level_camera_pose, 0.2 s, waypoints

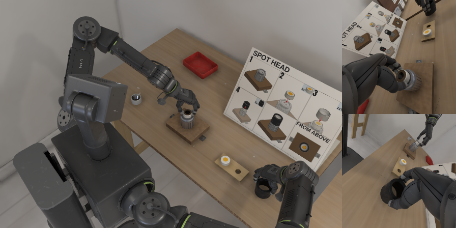R 268 1104 611, 0 100 0, -62 0 78, 48, tips 12 8 104, 19 70 105, 5 69 105, -8 36 47, -18 35 43. L 16 1061 914, 0 100 0, -100 0 3, 27, tips 12 -19 104, 20 -60 106, 5 -59 105, -9 -36 47, -18 -35 42. Base. Camera 1156, -3 76 65, 100 5 0
R567776403500600500438500578048t500500500i500500500m500500500r500500500l500500500 L504765479500600500400500503027t500500500i500500500m500500500r500500500l500500500 B500500500

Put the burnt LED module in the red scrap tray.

R567776403500600500438500578033t502523496i500490499m501489498r500499500 L504764479500600500400500503012t502476492i498515496m500510497
